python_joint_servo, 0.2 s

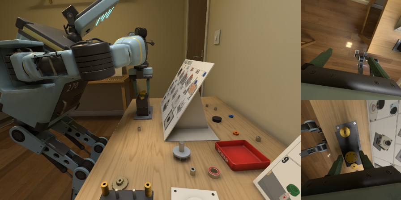R joints 125 25 -83 104 -87 97 -11, 484 -72 118, 0 0 -100, 100 -1 0, 50. L joints 136 66 -73 109 105 -115 47, 448 363 247, 0 0 -100, 0 -100 0, 110. Torso joints 302. Base. Camera 570 -757 297, -6 95 -30, 100 5 -5
right.servo_j([2.188, 0.434, -1.452, 1.807, -1.519, 1.694, -0.187])
right.gripper.move(0.050)
left.servo_j([2.373, 1.148, -1.269, 1.894, 1.832, -2.007, 0.817])
left.gripper.move(0.110)
torso.move(0.302)
base.move(0.000, 0.000, 0.000)

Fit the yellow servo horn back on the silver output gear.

right.servo_j([2.191, 0.434, -1.449, 1.806, -1.516, 1.696, -0.188])
right.gripper.move(0.051)
base.move(0.000, 0.000, -0.001)
